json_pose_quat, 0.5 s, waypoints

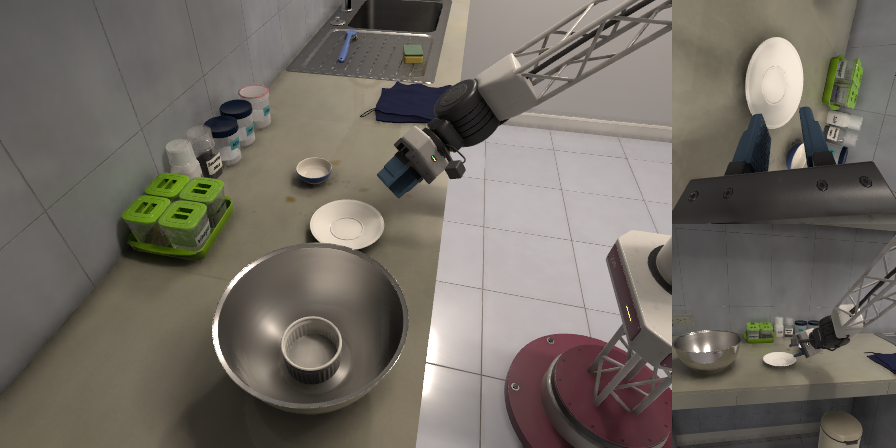R 714 143 95, 62 52 -58, 47 35 81, 34. Camera 638 800 592, 21 -71 -68, -97 -26 -2
{"arm": {"position": [0.714, 0.143, 0.095], "rotation": [0.186, 0.392, 0.799, 0.416], "gripper": 0.034}}

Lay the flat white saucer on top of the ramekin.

{"arm": {"position": [0.716, 0.139, 0.070], "rotation": [0.192, 0.387, 0.800, 0.416]}}
